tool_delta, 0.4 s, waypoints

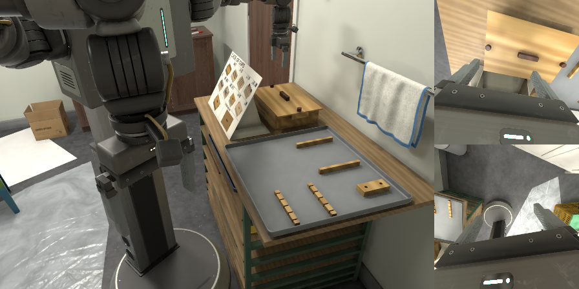R -108 312 347, 0 100 0, -70 0 -72, 110. L 263 476 1482, 0 100 0, 25 0 -97, 110. Base. Camera 718, -3 53 85, 100 7 0

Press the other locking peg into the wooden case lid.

R500500500 L500502499500500500500 B500500500
